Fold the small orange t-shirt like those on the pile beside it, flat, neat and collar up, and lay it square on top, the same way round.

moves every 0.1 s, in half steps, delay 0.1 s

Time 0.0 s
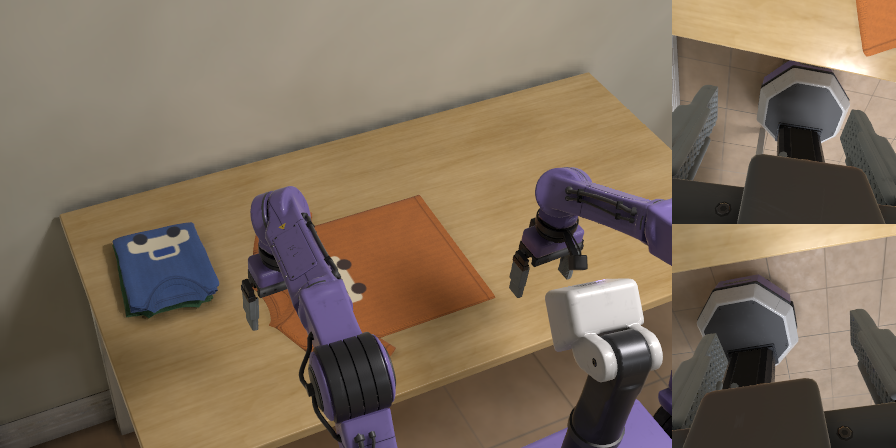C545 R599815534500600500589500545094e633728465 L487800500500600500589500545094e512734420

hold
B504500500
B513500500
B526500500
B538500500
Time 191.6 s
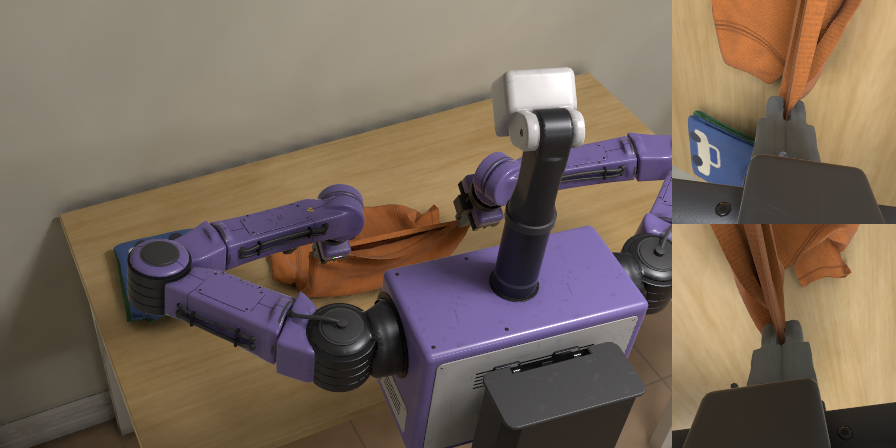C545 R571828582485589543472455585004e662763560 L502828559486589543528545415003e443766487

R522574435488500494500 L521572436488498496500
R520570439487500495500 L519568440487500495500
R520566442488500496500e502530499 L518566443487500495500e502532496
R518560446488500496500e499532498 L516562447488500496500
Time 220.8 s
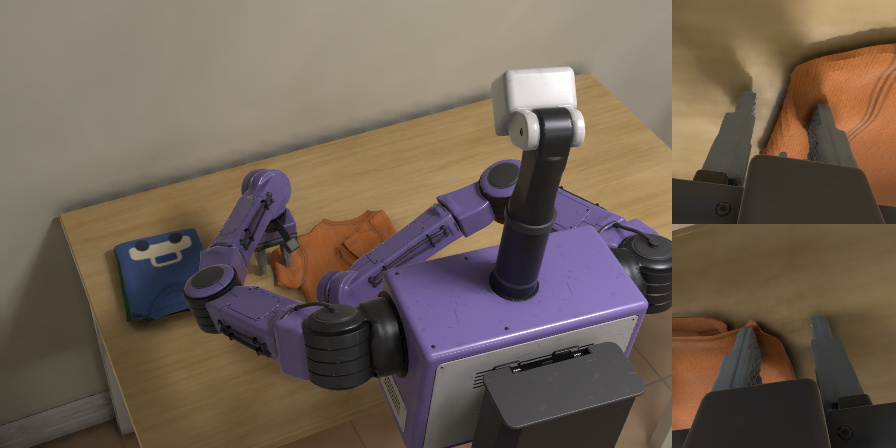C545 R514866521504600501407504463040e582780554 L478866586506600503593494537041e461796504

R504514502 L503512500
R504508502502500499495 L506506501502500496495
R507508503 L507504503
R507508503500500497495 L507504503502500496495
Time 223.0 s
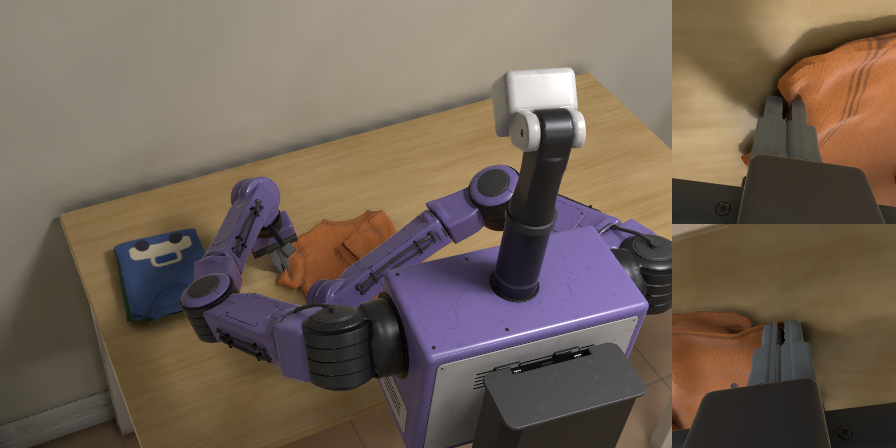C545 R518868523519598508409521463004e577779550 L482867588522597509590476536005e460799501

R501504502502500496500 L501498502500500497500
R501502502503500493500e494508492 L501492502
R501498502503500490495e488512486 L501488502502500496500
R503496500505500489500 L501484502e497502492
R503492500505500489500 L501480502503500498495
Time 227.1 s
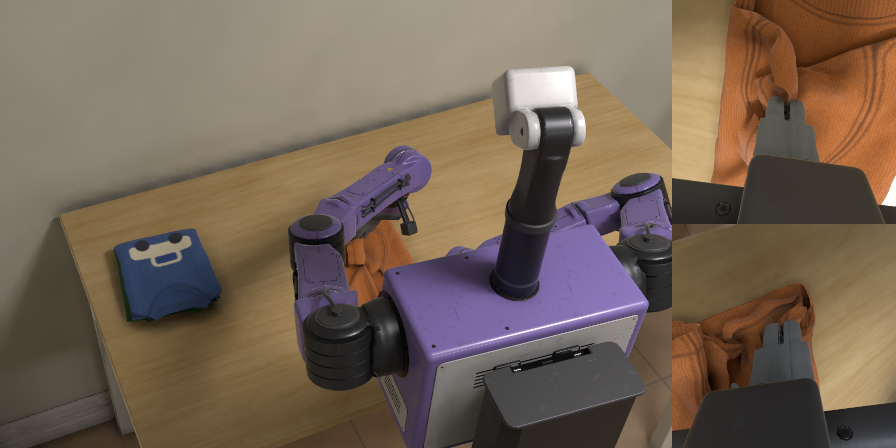C545 R537861530444580478426440470002e645792563 L521857602460591509587534535002e501788527

R503506500496500508500 L504516502499500506500
R501506502497500507500 L504514502
R502504499499500506500 L506512501501500504500
R502506499499500506500 L503512500
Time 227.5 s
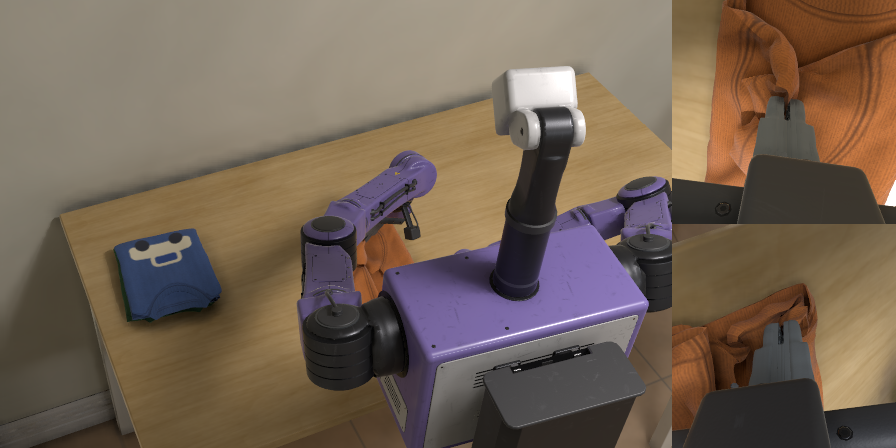C545 R537863530440576476429435472002e647793562 L522860603457590508586537535002e506789527

L503510500500502503500
hold
L500502500
hold
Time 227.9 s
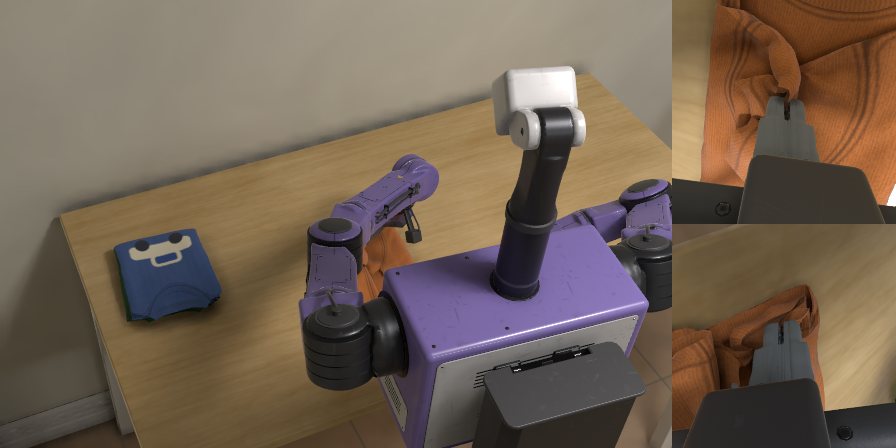C545 R538863530438575475431434472002e648794561 L522861603456589509586539534002e508790527

hold
R504500502 L502500499
R511500505 L503502500
R513500505 L506502501
R512500504e517500496
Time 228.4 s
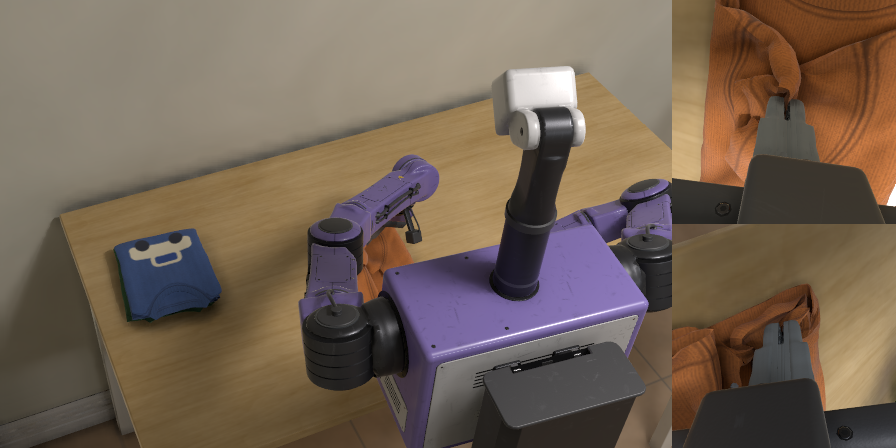C545 R538863531438575475431434472002e649793561 L522861603456589509586539534002e508790527

R510500503
R507500503500500500515 L500500500500500500514
R504498502499500498505 L500500500500498500505
R502498499500500497492 L500500500500498500492
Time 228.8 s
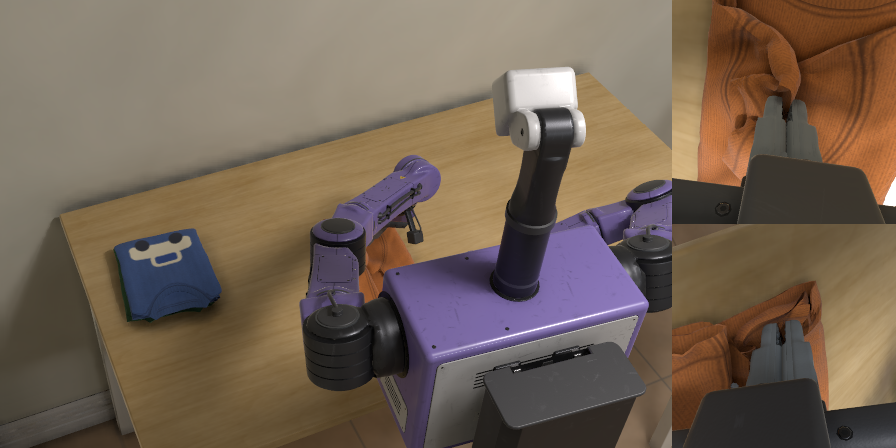C545 R540863531438575475431434472017e651793560 L523862603456589509586539534017e509790527

R500498500503500493500 L500500500500500497500
R500498500505500489506 L500500500502500496508
R500498500505500487500 L497498500502500496500
R502498499505500487504 L497498500502500496504e483506497
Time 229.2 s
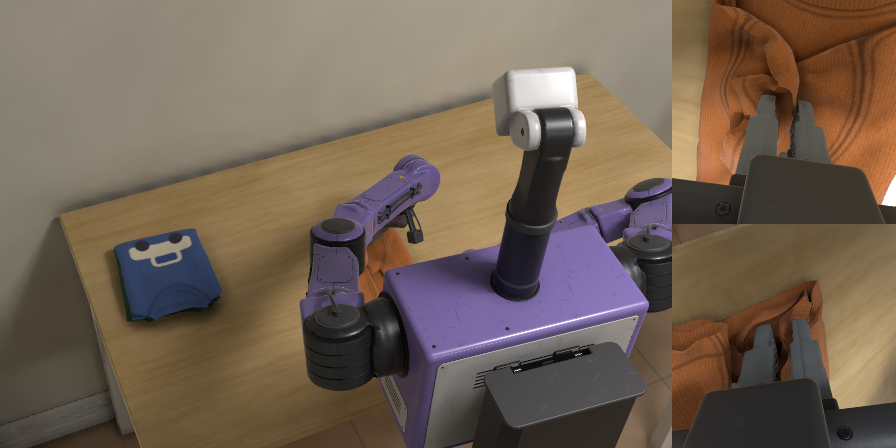C545 R541863531441577476429436471014e650792561 L523862603457590509586538535014e508790527

R502496499507500485500 L500498500501500494500
R503496500507500483505 L500498500501500494505
R503496500509500481500 L502498499503500493500
R503498500508500480505 L502498499501500492505
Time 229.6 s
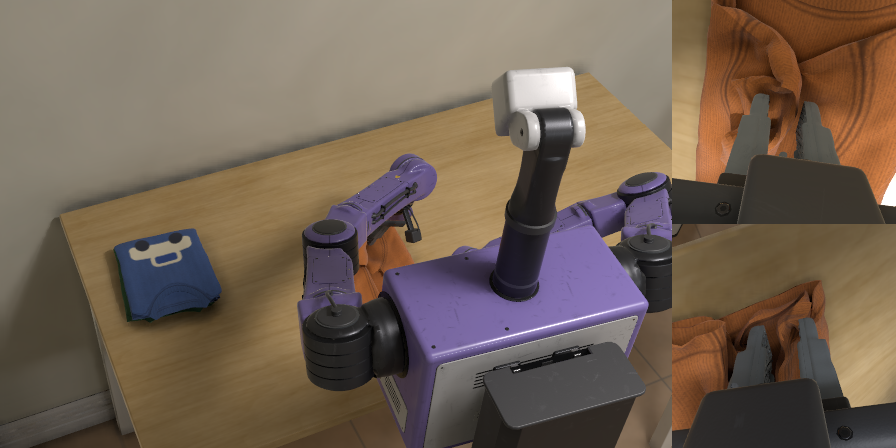C545 R541863531448583479423444469023e647791563 L523861603460591509587535535023e506791527

R503498500508500477500e460488513 L500498500501500492500
R503496500510500476500 L501496502500500490500
R503494500509500479500 L503496500501500492500
R503494500507500483500 L506494501501498492500
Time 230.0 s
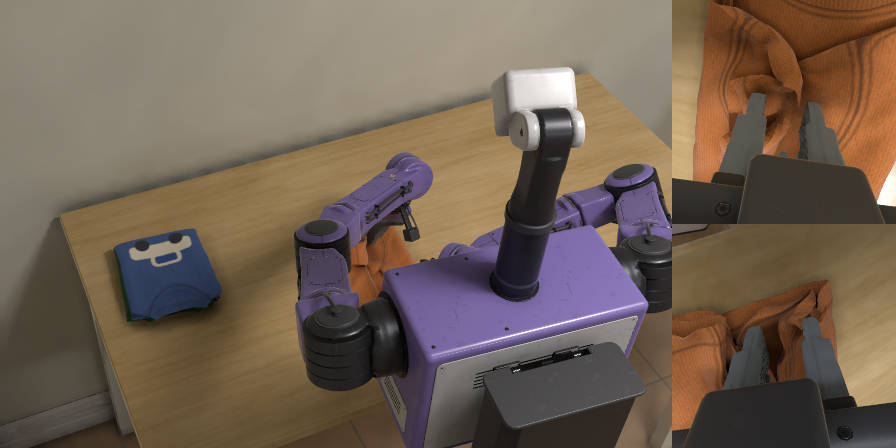C545 R541862531459590483417456467028e640788566 L523861603464593510588530535028e502791527

R503492500504502485500 L506494501503498493500
R503490500504504485500 L508490501503500493500
R504488502506506484500 L507488500503500493500
R507486503504506482505 L506486501503500490505
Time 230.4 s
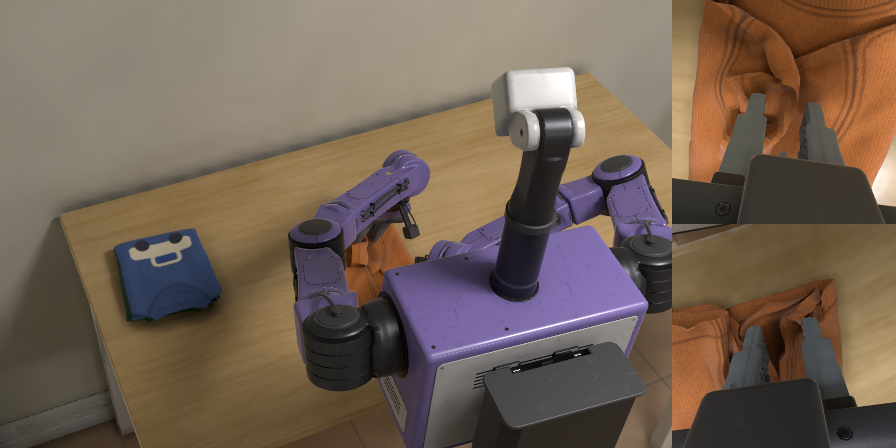C545 R542861532468594487412465466028e635785567 L524860603468594511590526536028e500790526

R510482503503510480500 L504484499502500489500
R510480503503512480500e473474507 L503482498502500489503
R512476504503514480500e475472506 L500478497502500489500
R516474506504516482506e482470506 L498474494502500489507
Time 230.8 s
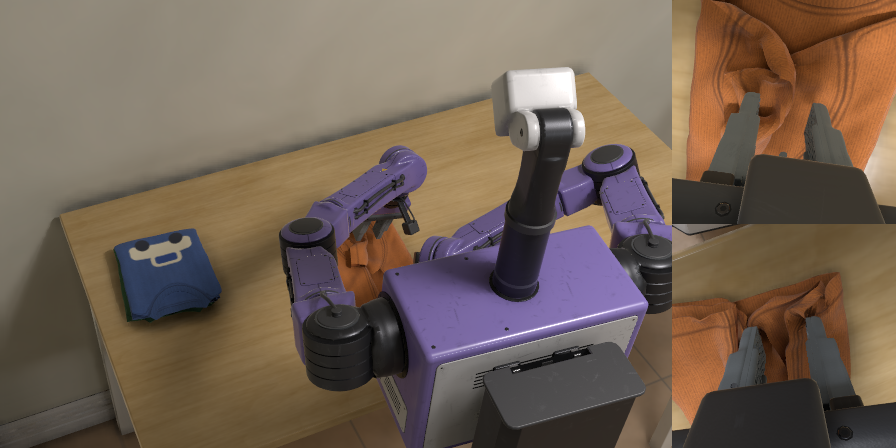C545 R543858532478597491408476470033e629780569 L525857603474596513591520537036e496789526

R523468508504522482500e486462505 L493470490499498488500e464498491
R529464506503528483504e493456505 L488466486498498487508
R535460507502532482500e501454504 L484462484495498486500
R539458509501536484500e510452503 L478460483495500486507
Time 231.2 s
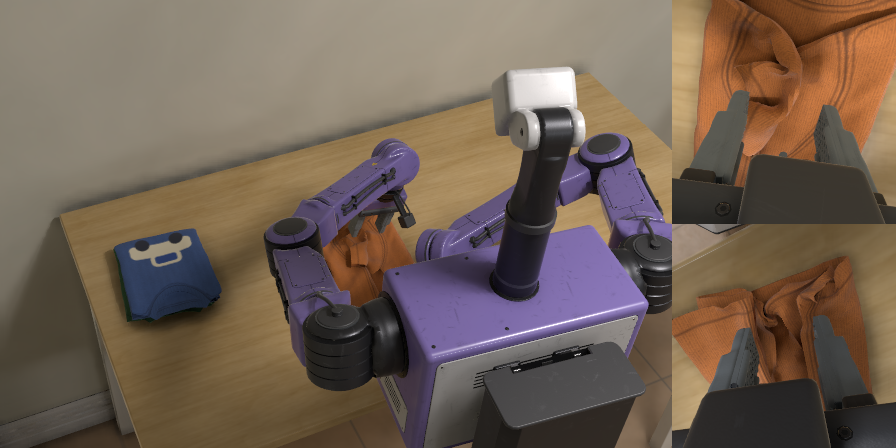C545 R547853533487599495403487482043e627774570 L524852602481597513592513537051e490789525

R539462509502536486500e514458502 L477464482496500488500
R539466509502536489506 L477468482496500488505
R537472508500534490500 L479472481496498491500
R535476507501534492500 L480476482496498491505
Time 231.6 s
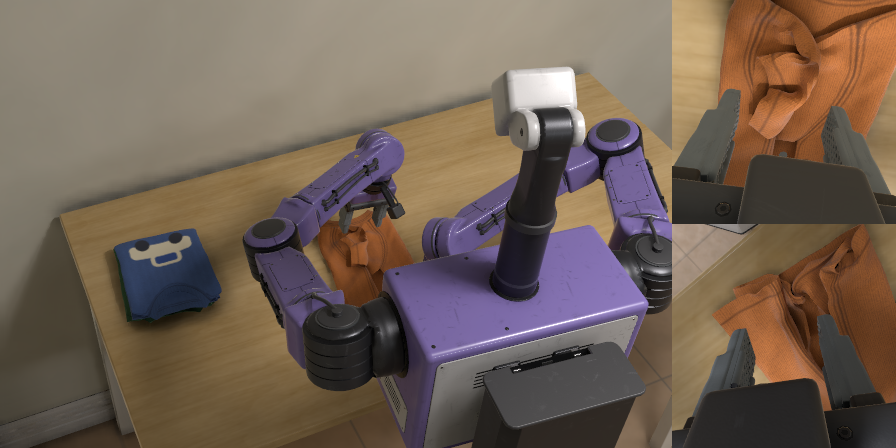C545 R553846535495600498400495503049e629767570 L520846599488599511593507537063e482787522

R531478505500532493500 L480478482496500491500
R529480506501530494505 L480480482497500492504
R526484506501528494500e522482497 L480484482497500492500e472502485
R525486504500526497500 L480486482497500495500
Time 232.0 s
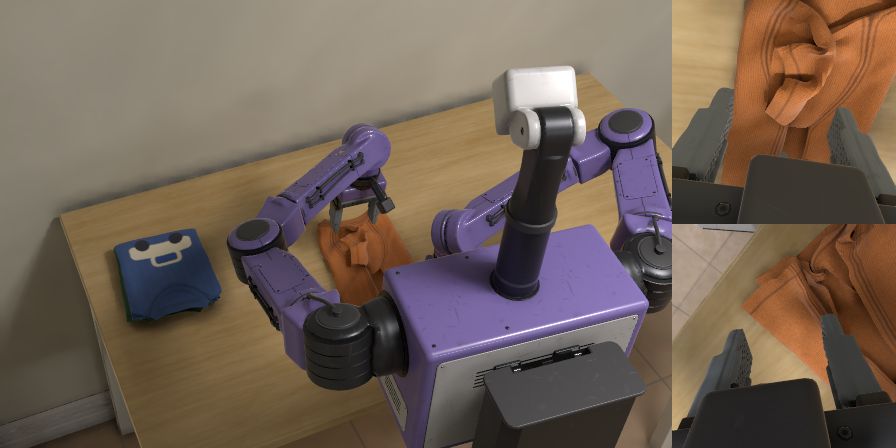C545 R559842536498600499403499523054e633761569 L517842596494599509593503537072e476785520

R522488504500524497500 L484490484497500495500
R517490503500520497500 L485490486497500495500
R511496502
R506498501500506500500
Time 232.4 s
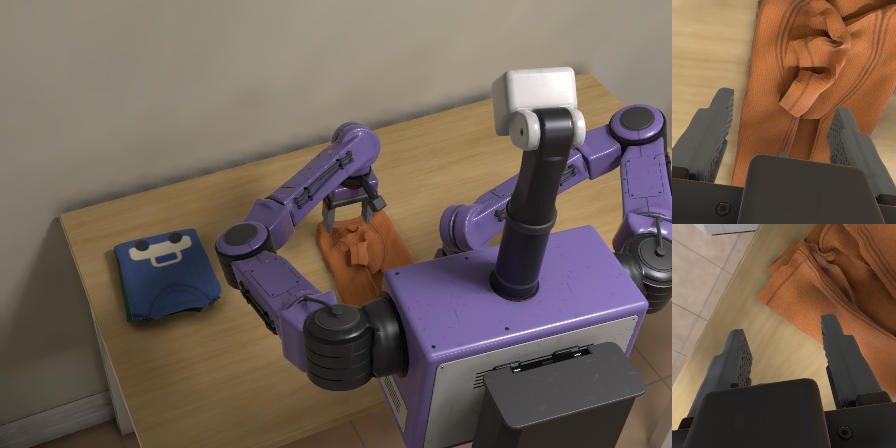C545 R563840537500600500407500537054e636759569 L514840593497600507593500537072e472786517

hold
L500500500
hold
L500502500500500500493
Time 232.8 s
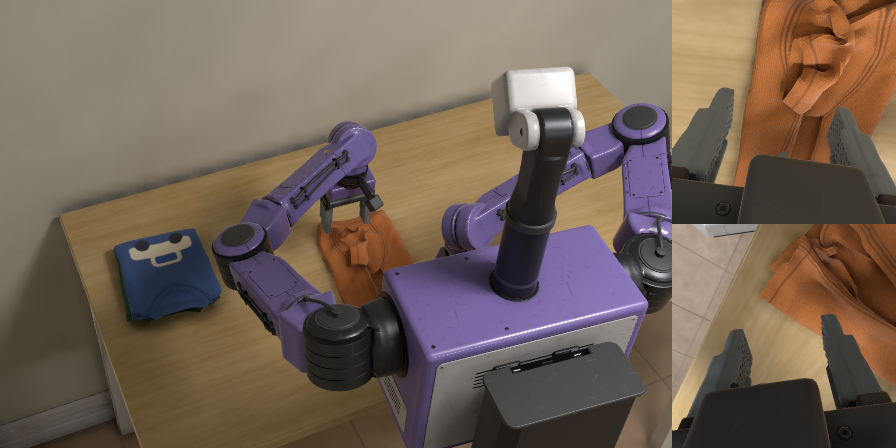C545 R564839537500600500408500539054e637758569 L513839593498600507593500537072e471785517

L499514506
L500528510497500500493
L499536513494500499500
L499540516494500499493e525518507
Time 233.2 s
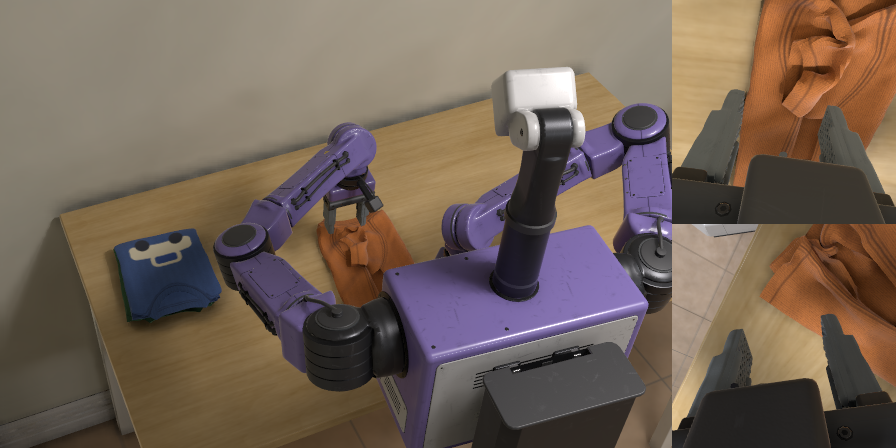C545 R564839537500600500408500539054e637758569 L513841593498600506593500537058e472786518

L499540516496500498500e525520507
L498540514496500498492e525520507
L498538514
L499538516497500500493
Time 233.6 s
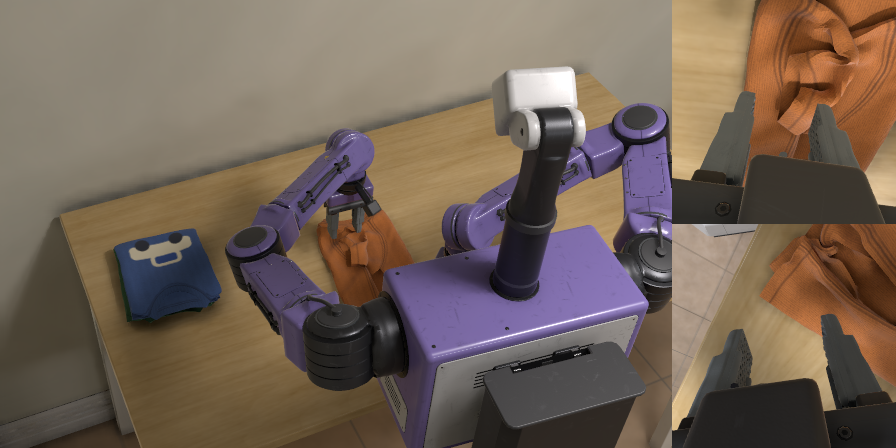C545 R564840537500600500408500539054e637758569 L513848596499600503593500537043e477789519

L499540516496500498500
L499540513
L499532508
L501524504
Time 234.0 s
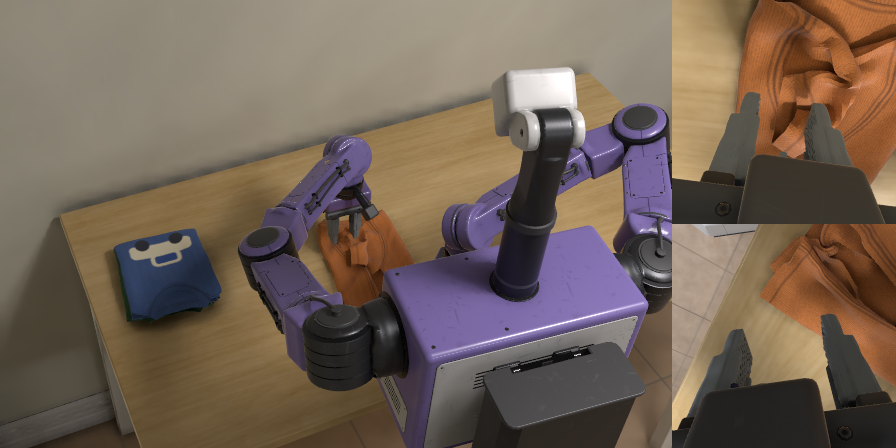C545 R564839537500600500408500539054e637758569 L513855598500600500593500537036e482791521

L500518503
L500520500
L500522500
L500524500
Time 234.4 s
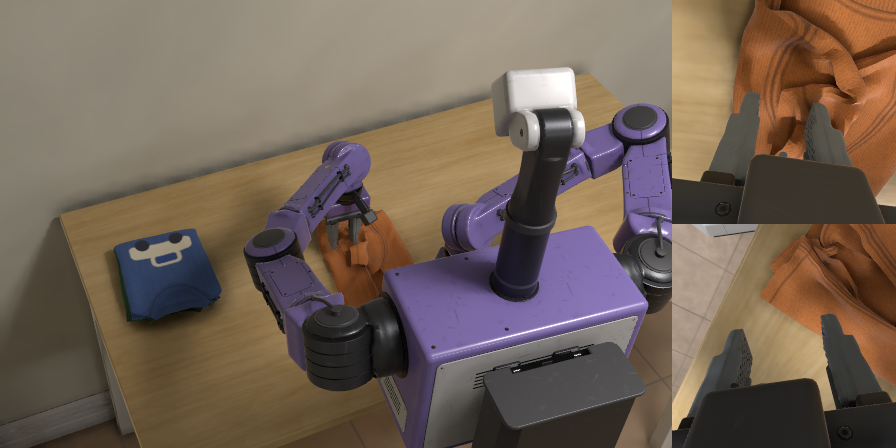C545 R564839537500600500408500539054e637758569 L513859599500600500593500537036e483792521

L500522500e512514499
L500518500500500500495
L503510500
L504504502500500500495
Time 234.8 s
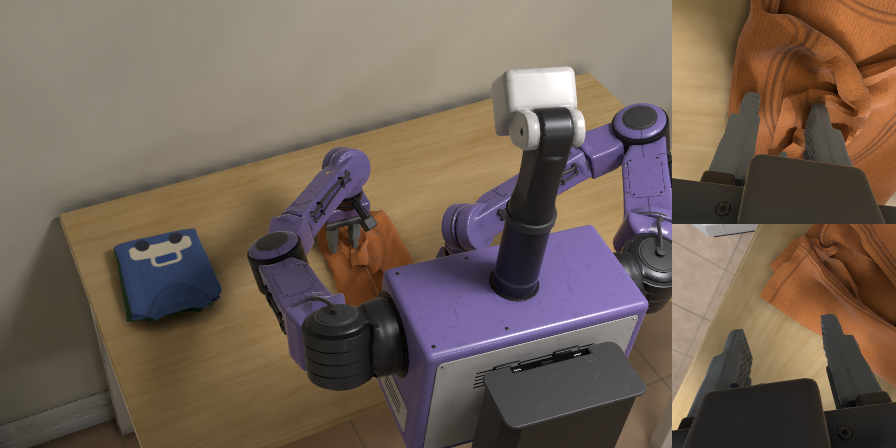C545 R564839537500600500408500539054e637758569 L513863599500600500593500537031e485794521

L507502503
L508500501500500500494
L508500501
L507500503500500500495
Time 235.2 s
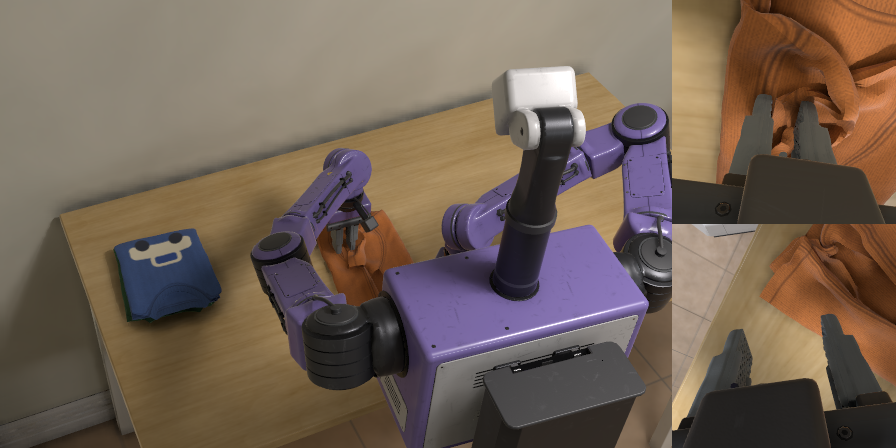C545 R564840537500600500408500539054e637758569 L514864600500600500593500537020e486794521

L507500503
L506500501500500500495
L506500501
L507500503500500500497
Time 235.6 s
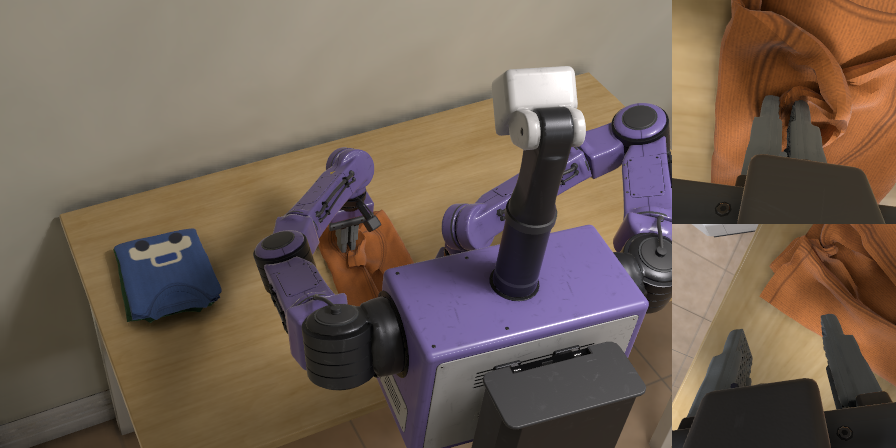C545 R564839537500600500408500539054e637758569 L515864600500600500593500537009e487794522

L507500503
L508500501
L507500503
hold
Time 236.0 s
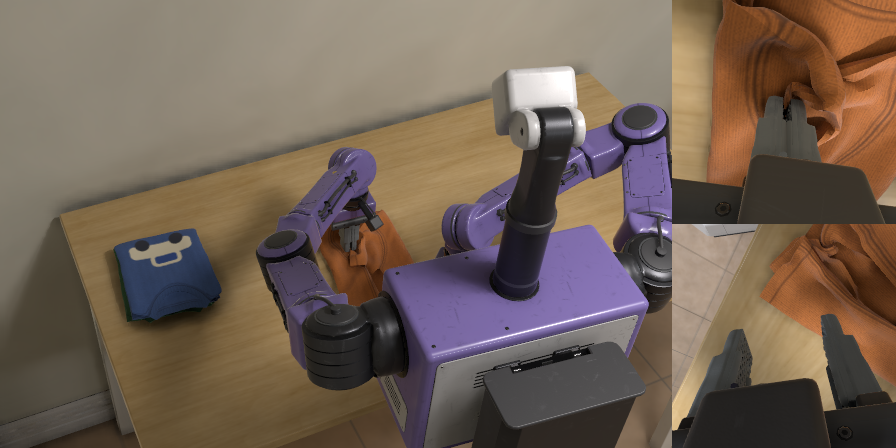C545 R564839537500600500408500539054e637758569 L516864600500600500593500537004e488794522

hold
L500500500
L503496500501500502500
L503492500
L504488502502500503500
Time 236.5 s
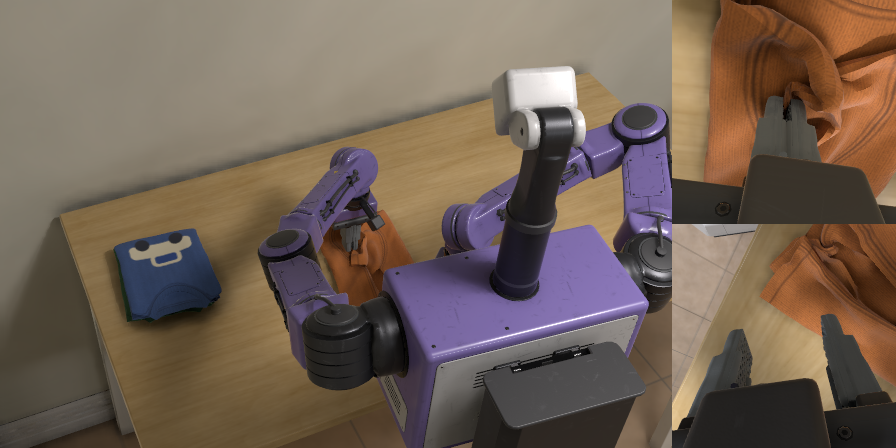C545 R564839537500600500408500539054e637758569 L517864600500600500593500537004e489793523

L506484501502500503500
L506482501502500503500
L506480501502500503500
L506482501502500503500
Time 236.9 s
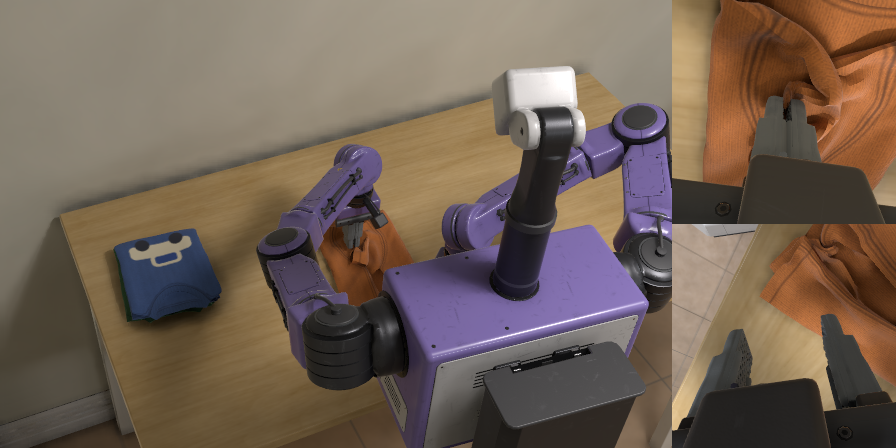C545 R564839537500600500408500539054e637758569 L518861601498600501593501537004e488792523

L507482503503500505500
L507484503
L506486501502500503500
hold
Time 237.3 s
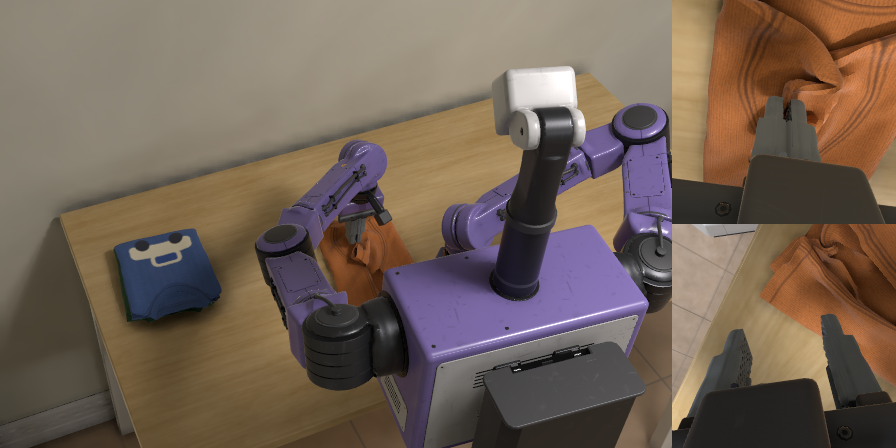C545 R564839537500600500408500539054e637758569 L518858601496600503593503538004e488791523

hold
hold
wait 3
L504496502501500502500
L508492504502500503500e510504503
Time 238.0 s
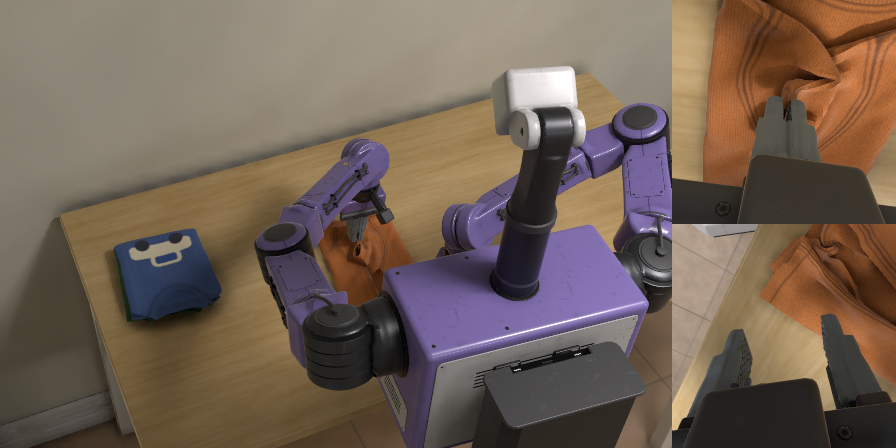C545 R564839537500600500408500539054e637758569 L519857601495600504593503537004e487790523

L511490505502500506500
L513490505502500506500
L515490507503500508500
L517492507504500509500
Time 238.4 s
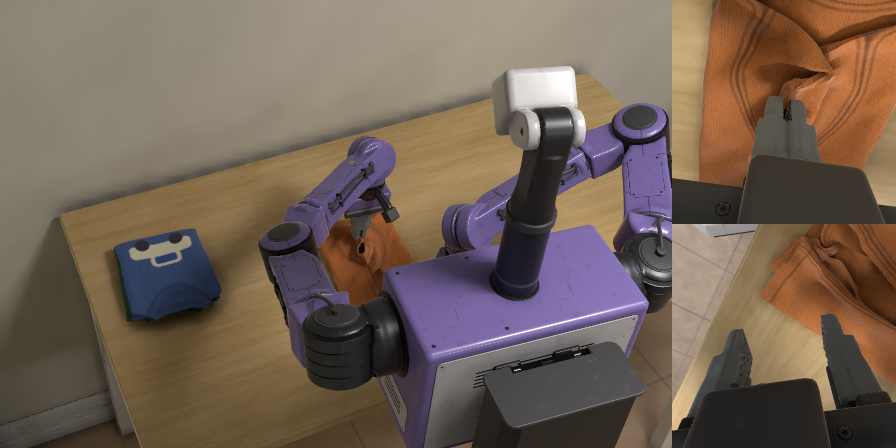C545 R564839537500600500408500539054e637758569 L521856602492600505593506537004e489791524

L520494508505502511500
L521498509505502514500
L524500513505502514500
L526506513506502515500
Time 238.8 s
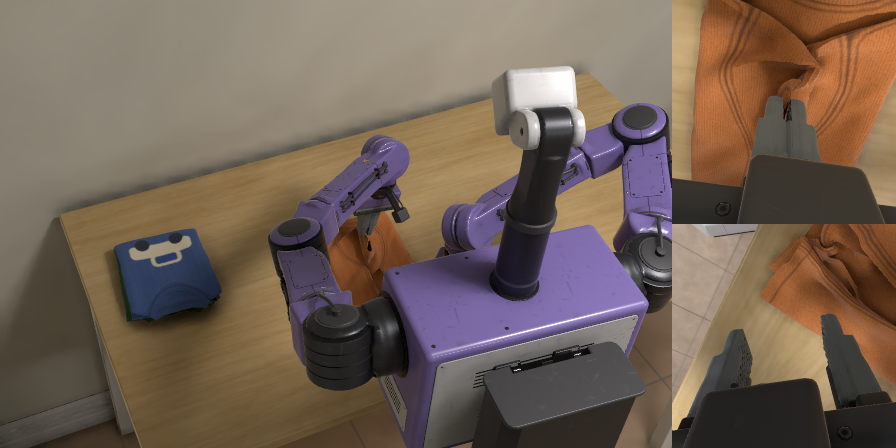C545 R564839537500600500408500539054e637758569 L524855603485599508592511537004e493789525

L528510512506502515500
L526512513504502517500
L523514511504502517500
L520514511505502514500
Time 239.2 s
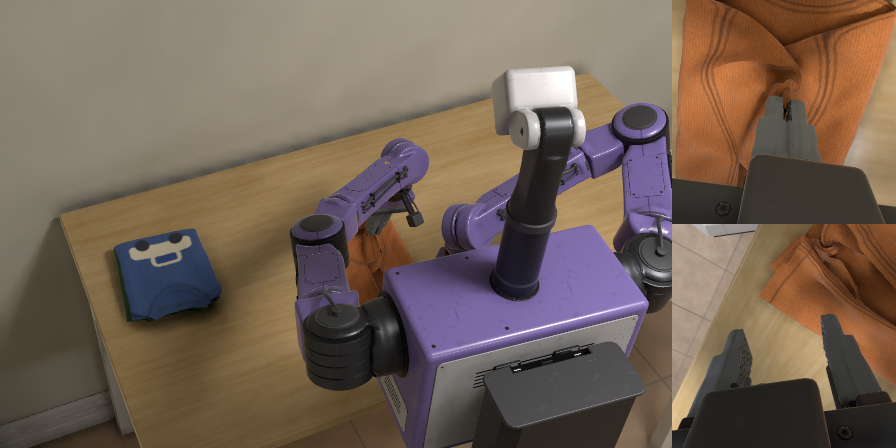C545 R564839537500600500408500539054e637758569 L529857606476597510591519536004e501789527

L517516507506502513500
L515516507505502511500
L511516505504502509500
L509514506503502508500
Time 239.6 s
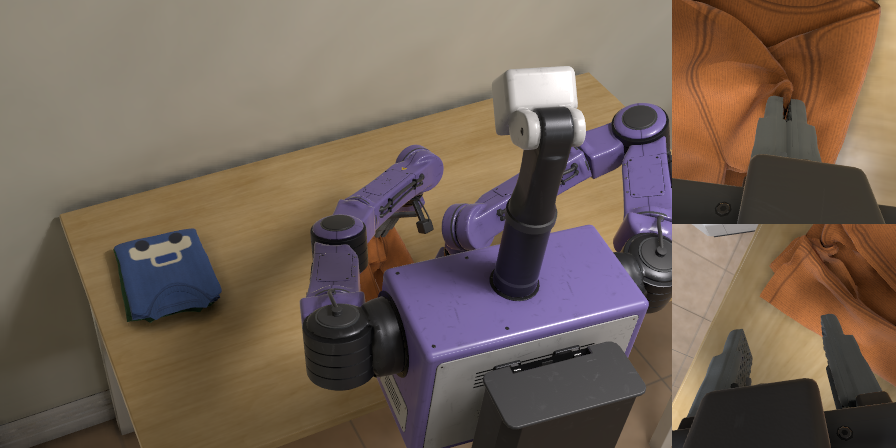C545 R564839537500600500408500539054e637758569 L532859607469594514590524536004e509789527

L508514504505502507500
L507512503503500505500
L503508500502500503500
hold
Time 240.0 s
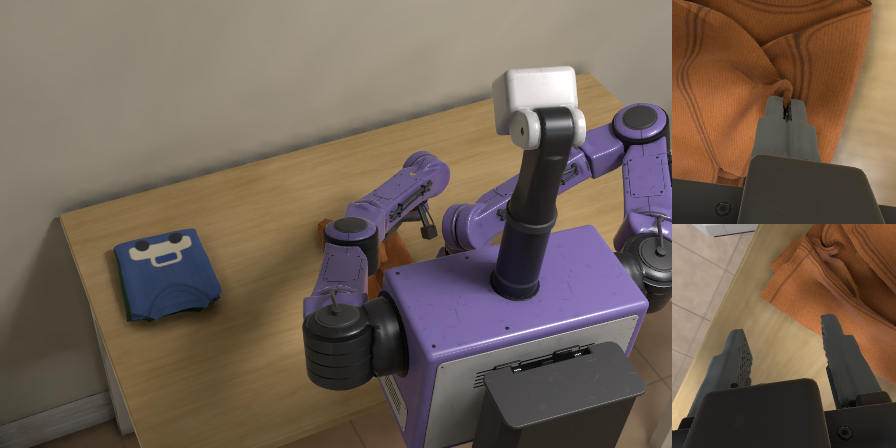C545 R564839537500600500408500539054e637758569 L533862608466593516589527536004e514789527

hold
hold
L504502502501500494508
L507502503502500489514
L510500503503500483500
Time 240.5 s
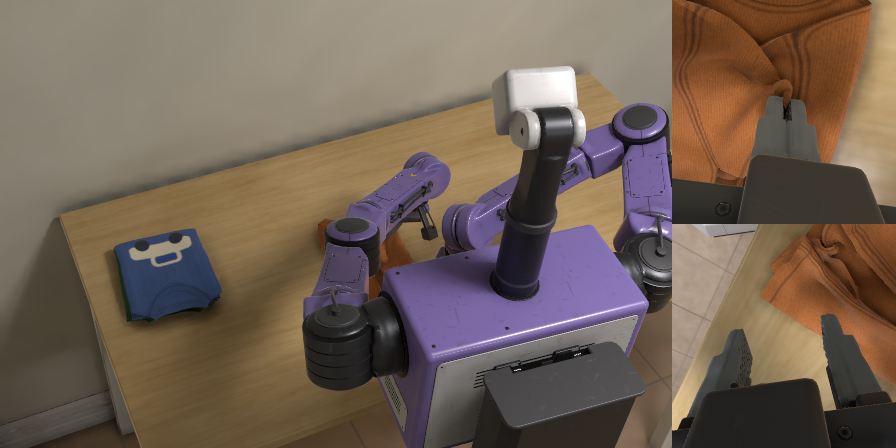C545 R564839537500600500408500539054e637758569 L533862608467593516590526536017e515790527

L510498503504500482506e464510501
L512498504504500482500
L515498504504498482504
L516498506504498482500
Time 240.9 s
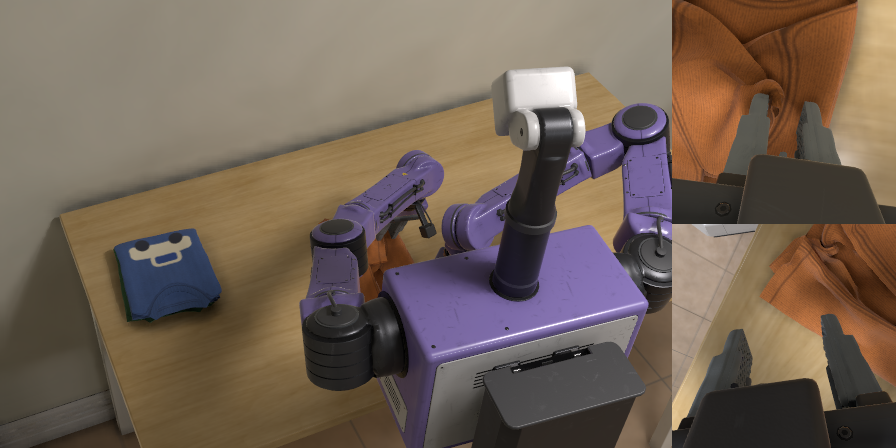C545 R564839537500600500408500539054e637758569 L535862609476595518592516537028e509791527

L516496506503500483500
L516494506504500485500
L513490505502500486500
L512488504502500486500
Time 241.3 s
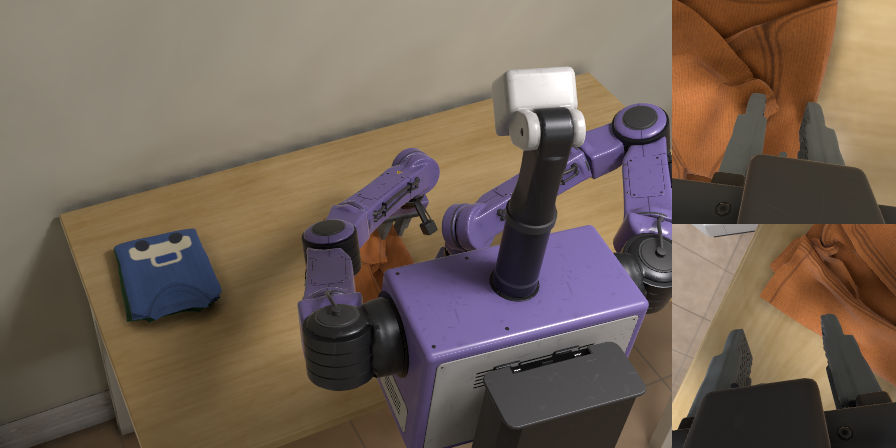C545 R564839537500600500408500539054e637758569 L538861610485597520593506537028e506791527

L511484502502500489504
L507480500500502493500
L503476498499506498500
L501470494498508501500
